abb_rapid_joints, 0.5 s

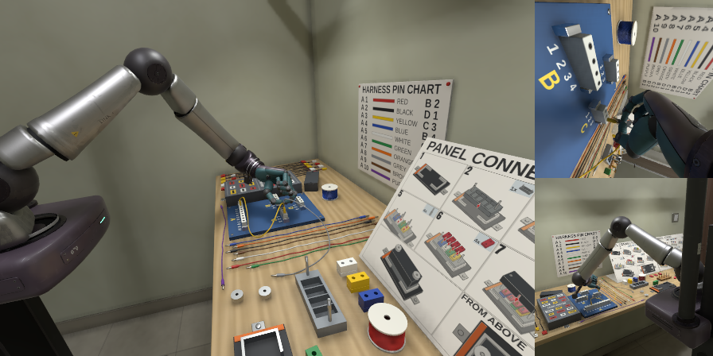R joints -28 62 11 78 -85 71 69, 613 152 69, 0 -82 -57, 100 0 0, 0, tips 20 37 106, 21 54 108, 6 45 63, -11 43 55, -22 42 50. Torso joints 664. Base. Camera 482 -495 405, 13 93 -35, 98 -18 -12
MoveAbsJ [-28.5,62.0,10.9,77.7,-84.5,71.1,68.5], vmax, fine, tool0;
g_MoveTo 0.0;
Set_thumb [19.9,37.4,106.1];
Set_index [21.0,53.5,107.9];
Set_middle [6.5,44.9,62.8];
Set_ring [-10.6,43.1,55.4];
Set_little [-22.0,42.2,50.3];
Set_torso [663.8];
Set_base [0.0,0.0,0.0];

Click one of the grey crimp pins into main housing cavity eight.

MoveAbsJ [-33.2,54.4,11.2,86.3,-81.9,78.5,68.0], vmax, fine, tool0;
Set_thumb [21.8,45.5,101.3];
Set_index [20.8,45.2,102.5];
Set_middle [6.5,44.9,62.9];
Set_ring [-10.8,43.2,55.2];
Set_little [-22.0,41.9,50.5];
